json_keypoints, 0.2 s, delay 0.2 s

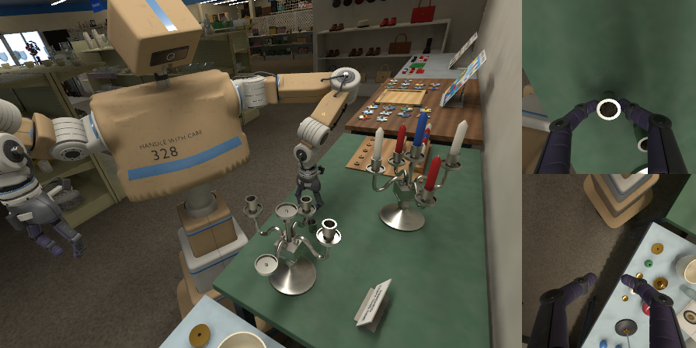R 288 -325 262, 0 0 -100, 62 78 0, 36, tips 0 -27 146, 0 26 146. L 240 341 24, 0 0 -100, 95 32 0, 26, tips 0 21 147, 0 -22 147. Base. Camera 833 -77 637, -78 33 -53, 45 88 -12
{"right": {"points": [287.5, -325.5, 381.6, 270.4, -347.1, 261.5, 305.5, -303.2, 261.7], "thumb": [0.0, -26.9, 145.7], "index": [0.0, 26.0, 146.2]}, "left": {"points": [239.8, 341.1, 144.4, 261.5, 348.3, 24.4, 218.1, 333.4, 24.4], "thumb": [0.0, 21.0, 146.6], "index": [0.0, -21.5, 147.0]}, "base": [0.0, 0.0, 0.000]}

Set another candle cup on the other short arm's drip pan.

{"right": {"points": [287.4, -325.6, 381.6, 270.3, -347.1, 261.5, 305.4, -303.2, 261.8], "index": [0.0, 26.5, 146.1]}, "left": {"points": [239.5, 340.9, 144.8, 252.8, 345.3, 24.8, 226.2, 336.1, 24.8], "thumb": [0.0, 3.8, 139.0], "index": [0.0, 5.6, 135.2]}, "base": [0.0, -0.1, 0.000]}
